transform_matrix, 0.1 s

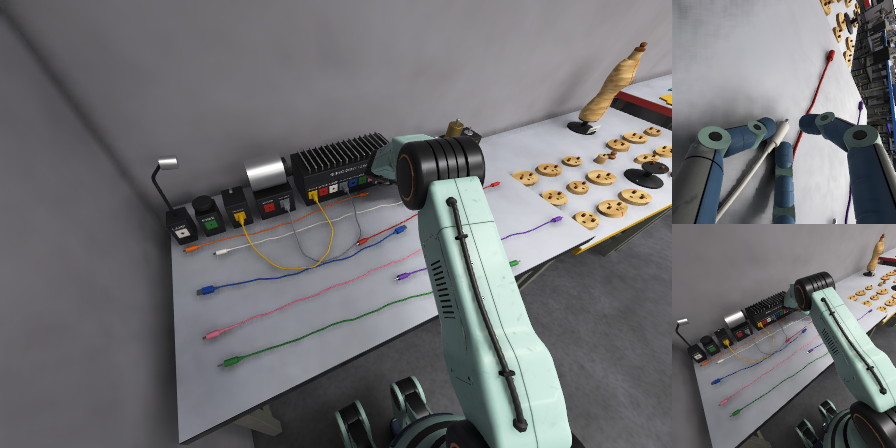R 542 -363 20, -12 -83 -54, -90 -14 42, 24, tips 0 -17 147, 21 13 147, -15 9 147. Base. Camera 53 181 593, 62 -24 -75, -37 -93 0
matrix: 0.429 -0.895 -0.120 0.542 -0.533 -0.144 -0.834 -0.363 0.729 0.421 -0.539 0.020; gripper: 0.024; thumb: 0.000 -0.017 0.147; index: 0.021 0.013 0.147; middle: -0.015 0.009 0.147
base: 0.000 0.000 0.000

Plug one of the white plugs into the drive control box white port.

matrix: 0.428 -0.896 -0.120 0.542 -0.534 -0.143 -0.833 -0.363 0.729 0.421 -0.540 0.020; index: 0.021 0.013 0.146
